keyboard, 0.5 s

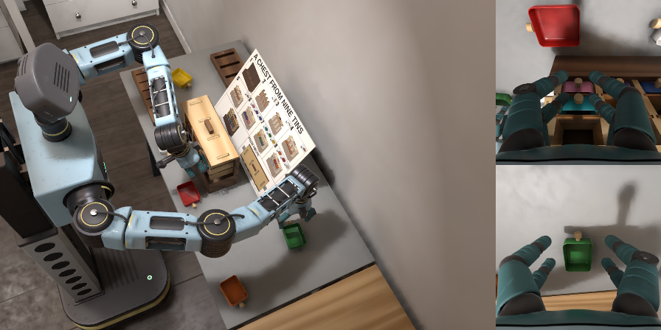R 246 1283 572, 2 100 -6, 96 0 30, 71, tips 19 -44 131, 19 43 131, -19 43 131, -19 -43 131. L -62 1237 719, 31 94 14, -42 0 91, 27, tips 19 21 131, 19 -21 131, -19 -21 131, -19 22 131. Base. Camera 1352, 7 86 51, 100 -8 0

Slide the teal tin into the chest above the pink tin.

L> d3 r1 w1
